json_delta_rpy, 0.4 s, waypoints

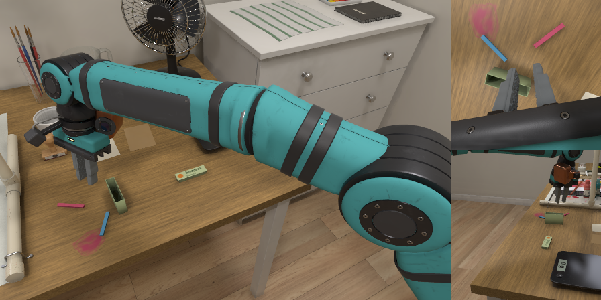R 813 567 95, -12 16 -98, 81 58 0, 20. Camera 273 521 611, 64 -35 -68, -46 -89 3

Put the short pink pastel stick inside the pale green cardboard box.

{"arm": {"position": {"x": -4.3, "y": 4.4, "z": -10.0}, "rotation": {"roll": 6.8, "pitch": 5.0, "yaw": -30.1}}}
